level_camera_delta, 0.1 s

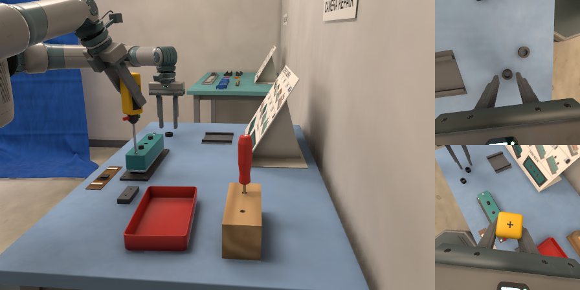R -223 184 1008, 36 85 38, 73 0 -68, 42. L -190 357 1419, 0 100 0, -100 0 10, 44. Camera 402, 0 30 96, 100 0 0

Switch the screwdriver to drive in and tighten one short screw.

R500506500500500501490 L500500500500500500500
